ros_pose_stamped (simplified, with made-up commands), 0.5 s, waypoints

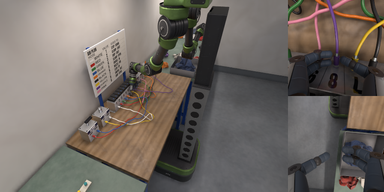R -46 -616 277, -3 17 -99, 98 18 0, 27, tips 0 -22 129, 12 21 131, -12 21 130. L 482 -43 41, -4 -14 -99, 3 99 -14, 17, tips 0 17 129, 12 -16 130, -12 -17 131. Base. Camera -152 1073 969, 34 -71 -62, -91 -41 -3
right_pose: {position: {x: -0.0456, y: -0.6164, z: 0.2771}, orientation: {x: -0.639, y: -0.765, z: -0.053, w: 0.066}}
right_gripper: {position: 0.0265}
right_thumb: {thumb_x: 0.0000, thumb_y: -0.0222, thumb_z: 0.1294}
right_index: {index_x: 0.0115, index_y: 0.0214, index_z: 0.1309}
right_middle: {middle_x: -0.0115, middle_y: 0.0213, middle_z: 0.1303}
left_pose: {position: {x: 0.4819, y: -0.0435, z: 0.0408}, orientation: {x: -0.017, y: -0.997, z: 0.072, w: 0.018}}
left_gripper: {position: 0.0170}
left_thumb: {thumb_x: 0.0000, thumb_y: 0.0174, thumb_z: 0.1291}
left_index: {index_x: 0.0115, index_y: -0.0165, index_z: 0.1303}
left_middle: {middle_x: -0.0115, middle_y: -0.0170, middle_z: 0.1306}
base: {forward: 0.0000, left: 0.0000, turn_left: 0.000}

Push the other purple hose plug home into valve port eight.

right_pose: {position: {x: -0.0456, y: -0.6161, z: 0.2772}, orientation: {x: -0.639, y: -0.765, z: -0.053, w: 0.065}}
right_gripper: {position: 0.0273}
right_thumb: {thumb_x: 0.0000, thumb_y: -0.0224, thumb_z: 0.1291}
right_index: {index_x: 0.0115, index_y: 0.0213, index_z: 0.1310}
right_middle: {middle_x: -0.0115, middle_y: 0.0216, middle_z: 0.1304}
left_pose: {position: {x: 0.4756, y: -0.0398, z: 0.0663}, orientation: {x: -0.017, y: -0.997, z: 0.072, w: 0.009}}
left_gripper: {position: 0.0210}
left_thumb: {thumb_x: 0.0000, thumb_y: 0.0204, thumb_z: 0.1301}
left_index: {index_x: 0.0115, index_y: -0.0177, index_z: 0.1303}
left_middle: {middle_x: -0.0115, middle_y: -0.0173, middle_z: 0.1308}
base: {forward: 0.0001, left: 0.0000, turn_left: 0.000}
